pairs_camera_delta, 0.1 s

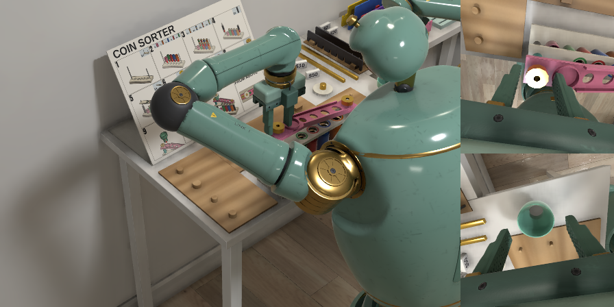R 428 -223 2059, 1 76 64, 65 49 -59, 75. L 107 -65 1720, 1 76 64, 81 -39 45, 44. Base. Camera 1241, 0 -76 -64

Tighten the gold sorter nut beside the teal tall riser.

R: position x=+0 y=+0 z=+0 | L: position x=+0 y=+0 z=-1 rotation rx=-0.1 ry=-11.5 rz=-9.7 | base forward=+0 left=+0 turn_left=+0.0
